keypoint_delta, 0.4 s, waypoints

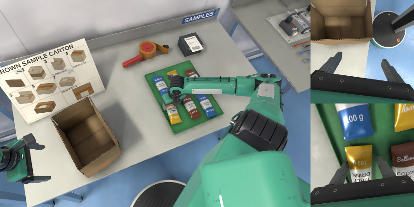R 163 1031 531, 0 100 0, 92 0 39, 72. L -321 750 156, 34 93 14, 38 0 -92, 100. Base. Camera 1051, 7 88 46, 100 -7 0

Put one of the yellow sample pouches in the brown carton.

R500502500521500510477501491 L500500500 B500500500
